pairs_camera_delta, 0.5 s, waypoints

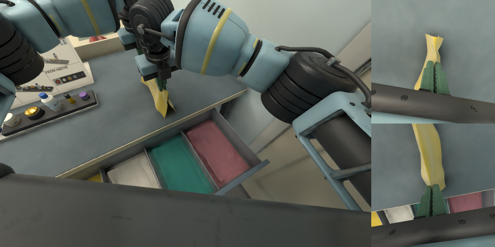R -81 -125 465, -7 42 91, 87 -42 26, 2. L -163 -243 541, -3 50 87, 87 -42 27, 2. Base. Head 6 57. Camera 1243, 0 -54 -84

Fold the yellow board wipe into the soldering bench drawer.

R: position x=-1 y=-10 z=-16 rotation rx=+0.1 ry=+0.1 rz=-0.1 grip=-2 | L: position x=+0 y=-11 z=-16 grip=-2 | base forward=+0 left=+0 turn_left=+0.0 | head pan=+0.1 tilt=-0.1
